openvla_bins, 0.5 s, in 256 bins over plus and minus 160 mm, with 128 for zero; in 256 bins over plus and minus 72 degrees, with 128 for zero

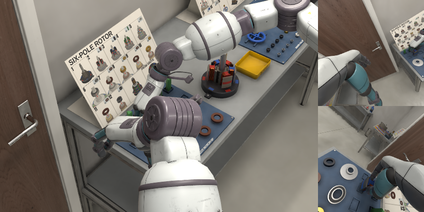R -48 49 1572, -10 64 76, -65 54 -54, 9, tips 21 37 153, 24 79 155, 9 55 79. L -65 123 1005, 0 70 72, 86 37 -36, 119, tips 21 14 152, 30 -130 154, 6 -130 154. Camera 1242, 0 -70 -72

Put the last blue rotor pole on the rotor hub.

156 54 87 126 146 146 0 128 128 128 128 128 128 128 128 128 128 128 128 128 128 128 255 128 128 128 128 128 128 128 128 128
